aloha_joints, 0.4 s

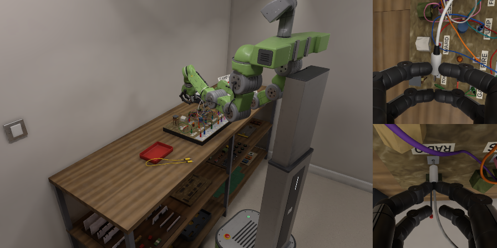R joints 6 14 25 61 32 -72 -88, 721 -218 99, 63 12 -76, -18 98 1, 1, tips 18 -9 147, 18 8 147, -18 13 146, -18 -12 146. L joints -13 12 66 32 46 -113 62, 642 24 220, 26 -22 -94, -95 -20 -22, 6, tips 18 11 131, 18 -11 130, -18 -7 128, -18 6 128. Torso joints 819. Base. Camera -562 1172 921, 65 -61 -47, -69 -73 0
[-0.235, 0.216, 1.152, 0.567, 0.801, -1.973, 1.091, 0.05, 0.018, 0.011, 0.131, 0.018, -0.011, 0.130, -0.018, -0.007, 0.128, -0.018, 0.006, 0.128, 0.104, 0.245, 0.438, 1.064, 0.563, -1.263, -1.534, 0.01, 0.018, -0.009, 0.147, 0.018, 0.008, 0.147, -0.018, 0.013, 0.146, -0.018, -0.012, 0.146, 0.819, 0.000, 0.000, 0.000]

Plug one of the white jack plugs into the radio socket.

[-0.235, 0.217, 1.151, 0.566, 0.801, -1.973, 1.091, 0.00, 0.018, 0.007, 0.129, 0.019, -0.004, 0.126, -0.018, -0.006, 0.127, -0.018, 0.005, 0.128, 0.103, 0.257, 0.421, 1.046, 0.555, -1.235, -1.549, 0.00, 0.018, 0.000, 0.142, 0.018, -0.006, 0.140, -0.018, 0.013, 0.146, -0.018, -0.012, 0.146, 0.819, 0.000, 0.000, 0.000]
